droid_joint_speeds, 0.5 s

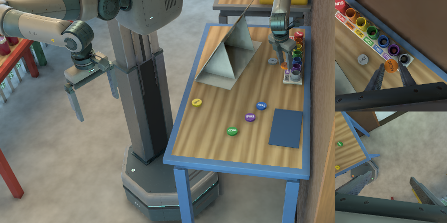R joints 6 110 0 116 111 -87 24, 410 -532 459, 0 0 -100, 0 -100 0, 128. L joints 66 65 -103 118 -126 76 -36, 445 432 76, 4 23 -97, 99 -15 0, 44. Torso joints 880. Base. Camera 1394 -998 1356, -59 44 -67, 67 73 -11

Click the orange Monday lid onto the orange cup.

[-0.01, 0.00, 0.00, 0.00, 0.00, 0.00, 0.00, 0.00, -0.06, 0.45, 0.03, -0.11, 0.08, -0.28, -0.44, 0.73, 0.000, 0.000, 0.000, 0.000]
